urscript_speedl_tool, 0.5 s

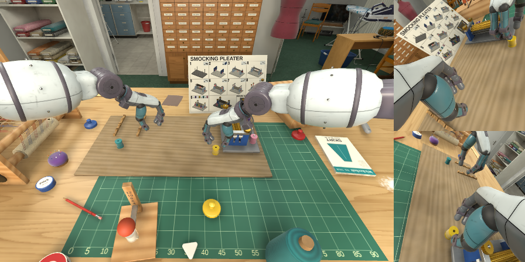R 81 503 508, 0 100 0, -87 0 50, 34, tips 21 30 153, 34 85 155, 9 86 154. L -192 477 588, 0 100 1, -71 0 -71, 34, tips 22 -31 153, 34 -85 155, 9 -85 154. Base. Head 0 41. Camera 583, 0 66 75, 100 0 0

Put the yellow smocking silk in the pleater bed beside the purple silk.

speedl(in_tool([0.000, 0.000, 0.000, 0.00, 0.00, 0.00]), a=5) # right
rq_move(182) # right
set_thumb([0.000, 0.000, 0.000]) # right
set_index([0.000, 0.000, 0.000]) # right
set_middle([0.000, 0.000, 0.000]) # right
speedl(in_tool([-0.114, 0.191, 0.036, 0.00, 0.00, 0.12]), a=5) # left
rq_move(183) # left
set_thumb([0.000, 0.000, 0.000]) # left
set_index([0.000, 0.000, 0.000]) # left
set_middle([0.000, 0.000, 0.000]) # left
set_base([0.000, 0.000, 0.000])
set_head([0.00, 0.00])
